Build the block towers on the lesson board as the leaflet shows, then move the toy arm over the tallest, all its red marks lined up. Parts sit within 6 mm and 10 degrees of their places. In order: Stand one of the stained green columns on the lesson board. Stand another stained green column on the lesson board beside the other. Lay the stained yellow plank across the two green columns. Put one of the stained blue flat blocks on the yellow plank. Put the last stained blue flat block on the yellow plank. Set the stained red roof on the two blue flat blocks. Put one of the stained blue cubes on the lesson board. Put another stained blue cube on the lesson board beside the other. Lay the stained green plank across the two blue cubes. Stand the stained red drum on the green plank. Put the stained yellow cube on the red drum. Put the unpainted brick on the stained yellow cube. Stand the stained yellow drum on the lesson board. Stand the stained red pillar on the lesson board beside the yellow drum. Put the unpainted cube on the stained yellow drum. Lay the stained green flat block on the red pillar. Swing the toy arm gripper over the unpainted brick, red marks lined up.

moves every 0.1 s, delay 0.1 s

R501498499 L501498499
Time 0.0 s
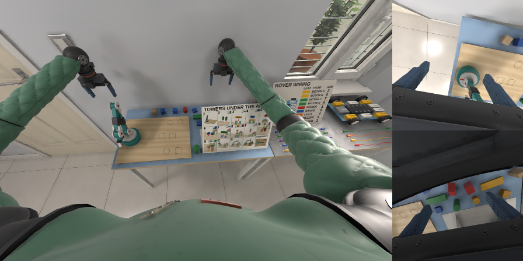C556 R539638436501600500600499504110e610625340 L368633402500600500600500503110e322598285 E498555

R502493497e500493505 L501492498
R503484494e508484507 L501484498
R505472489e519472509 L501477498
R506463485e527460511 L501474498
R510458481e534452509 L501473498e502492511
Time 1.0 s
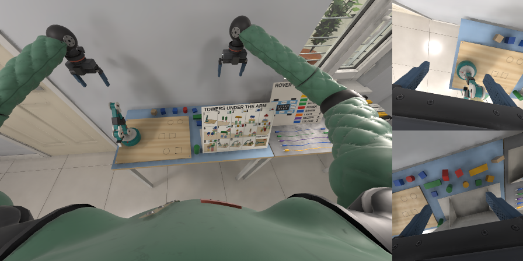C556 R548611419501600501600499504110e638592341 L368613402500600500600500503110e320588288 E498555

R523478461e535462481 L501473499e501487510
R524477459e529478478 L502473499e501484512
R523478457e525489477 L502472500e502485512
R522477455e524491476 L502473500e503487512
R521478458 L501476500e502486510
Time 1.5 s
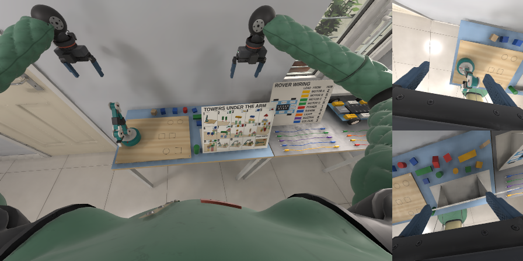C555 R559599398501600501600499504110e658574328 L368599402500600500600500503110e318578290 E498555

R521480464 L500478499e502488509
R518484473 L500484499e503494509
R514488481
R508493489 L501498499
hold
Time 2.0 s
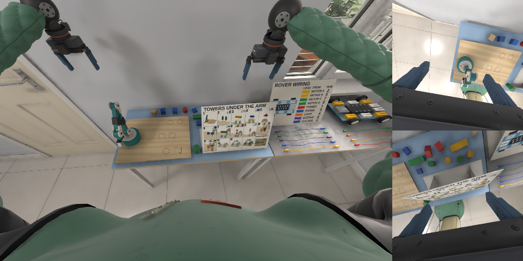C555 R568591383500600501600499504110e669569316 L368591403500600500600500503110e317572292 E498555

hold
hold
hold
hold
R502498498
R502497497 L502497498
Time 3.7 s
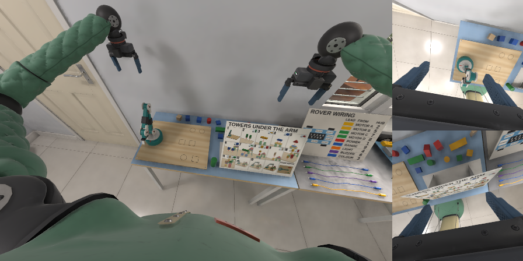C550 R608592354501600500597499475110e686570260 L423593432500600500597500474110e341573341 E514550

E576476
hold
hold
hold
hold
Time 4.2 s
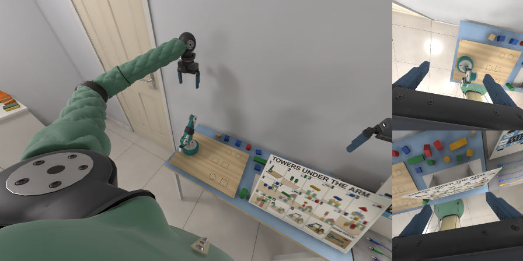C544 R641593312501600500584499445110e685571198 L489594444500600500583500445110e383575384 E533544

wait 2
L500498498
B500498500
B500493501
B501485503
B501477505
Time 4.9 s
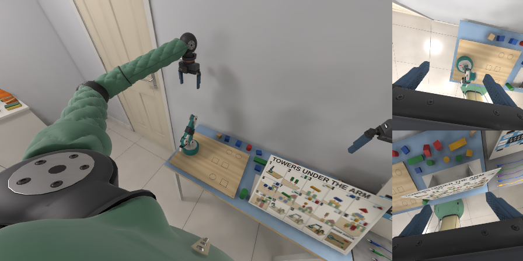C544 R641593311501600500583499445110e685571197 L491595444500600500583500445110e384575384 E533544

B501469506
B502462507
B503456509
B503450510
B503445510
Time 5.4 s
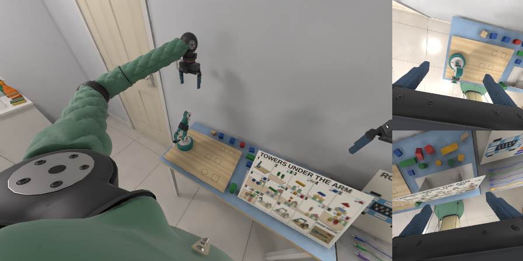C544 R642593311501600500583499445110e683571197 L491594444500600500583500445110e383575386 E533544

B503442511
B503438512
B503437512
B503434512
B503437511
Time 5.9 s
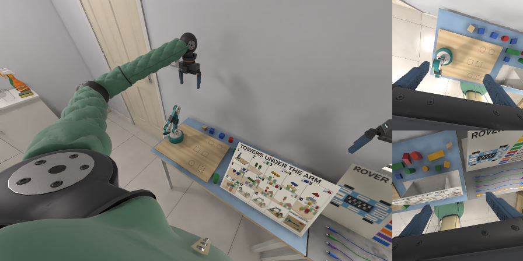C544 R641593311501600500583499445110e682571198 L490594444500600500583500445110e382575387 E533544

B503439511
B503441511
B503443511
B503450510
B503454509
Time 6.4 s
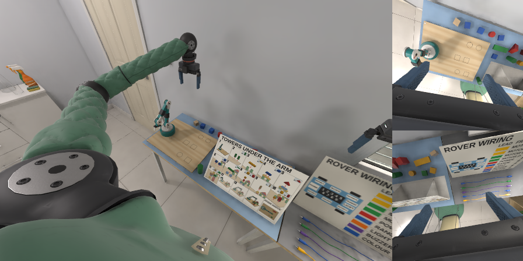C544 R641594312500600500583500445110e681571199 L490594445500600500583500445110e382575387 E533544

B502460507
B501468506
B501475505
B501483503
B501492502
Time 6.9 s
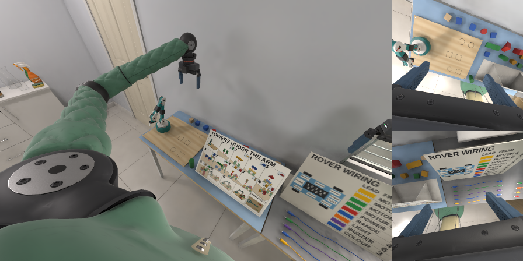C544 R641594312500600500583500445110e683571199 L490594445500600500583500445110e382575385 E533544

hold
hold
hold
hold
hold
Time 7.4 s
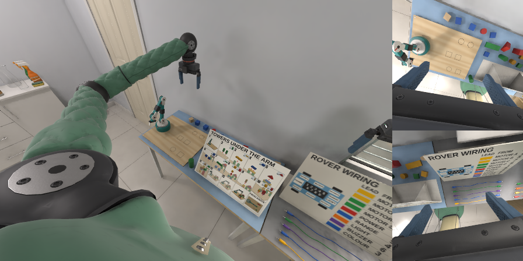C544 R641593311501600500583499445110e685571197 L490594444500600500583500445110e384575384 E533544

hold
hold
hold
hold
L501498498
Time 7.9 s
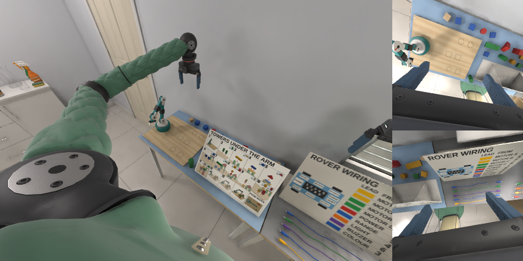C544 R641593311500600500583499445110e684571198 L490594444500600500583500445110e384575384 E533544

L503498497
L506499496500501500500e509500505
L510499495e510497506
L513498494501502499500e510497506
L515499493501502499500e512496507
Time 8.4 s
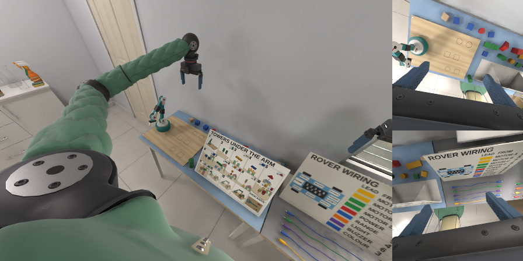C544 R641593311501600500583499445110e685571198 L494595443500600500583500444110e385574385 E533544

L517500491501502499500e514495508
L519499490500503499500e514494508
L521500489500503499500e516493509
L523500488501503499500e515489509
L524501486501503499500e515486509
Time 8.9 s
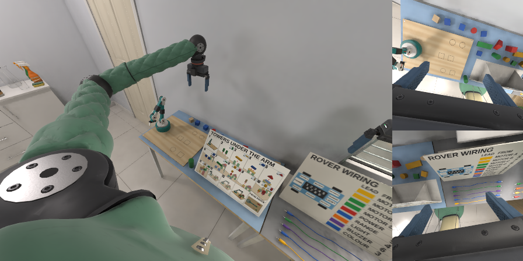C544 R641594311501600500583499445110e684571197 L504596439502600501580499440110e389570388 E533544

L524500485500503498500e517488509
L524501484500504498500e517485509
L522502484500503499500e515483508
L522502483500503499500e516483508
L521502483500503499500e517481508
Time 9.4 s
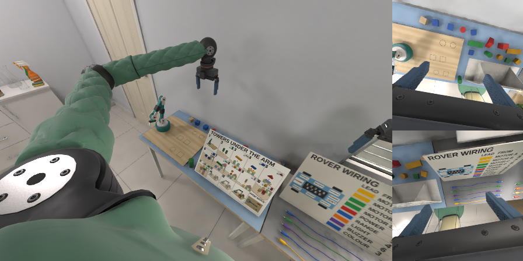C544 R641593311500600500583499445110e684572198 L516597431504600501576498435110e394561391 E533544

Re500502505 L519503483500503500500e517480507
Re500501505 L517503483500502500500e516479506
L515503483e514477505
L512503484500501500500e513476504
L509504485e515478504
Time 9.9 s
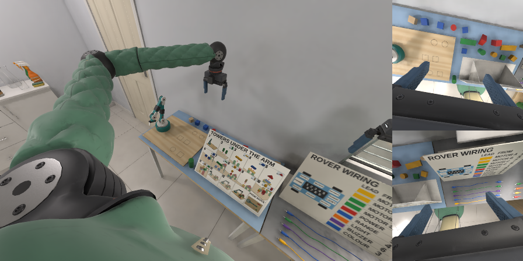C544 R641593311500600500583499445110e684571197 L526600422504600501573498432110e399548393 E533544

L507504486499501500500e514476503
L505504487e513476502
L503504488500500501500e511476501
L500504489500499501500e513478501
L498503491500499501500e510479500
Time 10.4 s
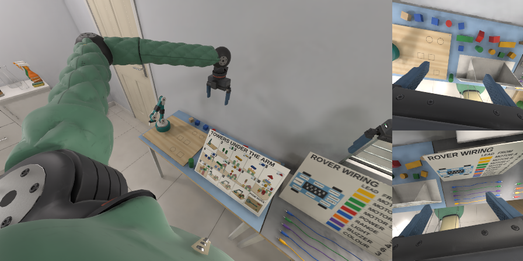C544 R641593311500600500583499445110e684571197 L529603416503600500573498431110e402535393 E533544

L497503492500499501500e509478499
L496503493500498501500e510480499
L495502494e509482499
L494502495499498500500e509484499
L493501496500498501500e508485499
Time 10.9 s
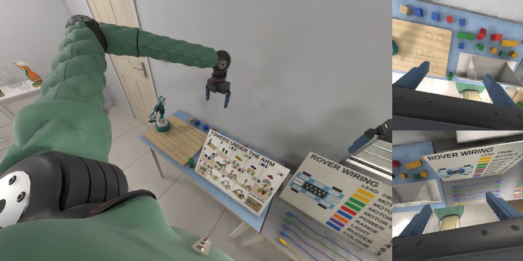C544 R641593311500600500583500445110e684571197 L527606412501600500575499433110e404523391 E533544

L493501496500498501500e508487499
L494500497e508488499
L495500498500499500500e508491500
L496499498500498500500e508494501
L497499498e509497502
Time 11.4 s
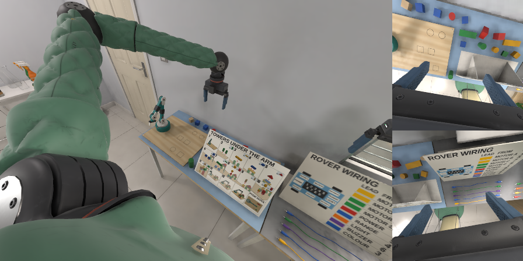C544 R641593311500600500583500445110e684571198 L525607411500600500577500436110e404515389 E533544

L497500499e508498502
Le508498502
L499498499
hold
hold
hold
